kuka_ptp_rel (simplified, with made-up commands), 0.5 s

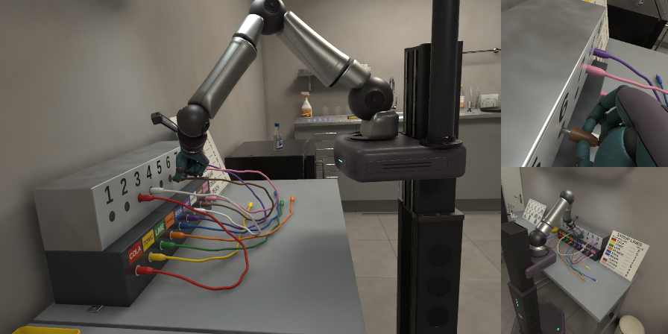R joints 3 48 28 95 105 -69 -7, 597 16 165, 43 -7 -90, -16 -99 0, 3, tips 17 34 106, 18 58 108, 7 45 62, -10 43 56, -22 42 51. Torso joints 806. Base. Camera 320 1025 416, 7 -97 -21, -100 -6 -7

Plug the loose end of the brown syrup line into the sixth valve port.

PTP_REL {A1 -0.89, A2 2.27, A3 -0.29, A4 -5.14, A5 2.94, A6 -3.70, A7 0.12}
GRIP(0.0)
